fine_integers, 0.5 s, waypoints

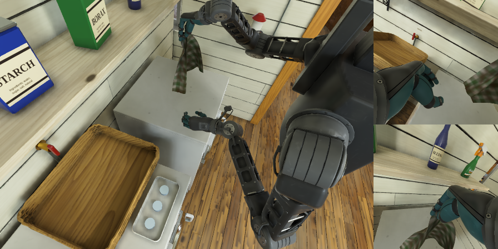R 588 -102 429, 22 13 -97, 91 -38 15, 0, tips 8 51 121, 21 49 125, 5 64 126, -12 49 121. L 418 38 184, 65 -58 -50, -66 -75 1, 36, tips 15 -21 124, 21 -72 125, 4 -72 125, -12 -73 122. Base. Camera 188 552 860, 26 -53 -80, -83 -54 9
58805,-10235,42883,25696,17353,3917,0,782,5056,12078,2135,4904,12522,475,6446,12582,-1212,4903,12100,41844,3762,18446,22884,-8632,13178,3573,1539,-2139,12392,2097,-7196,12523,408,-7229,12494,-1243,-7300,12173,0,0,0

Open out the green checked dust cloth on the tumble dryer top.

59434,-9524,42444,22140,22179,3996,0,1838,7561,10693,1865,2862,11477,487,5235,12085,-1223,4987,12137,41844,3754,18444,22887,-8631,13180,3612,1509,-2098,12384,2095,-7214,12526,407,-7209,12490,-1246,-7364,12168,12,3,0
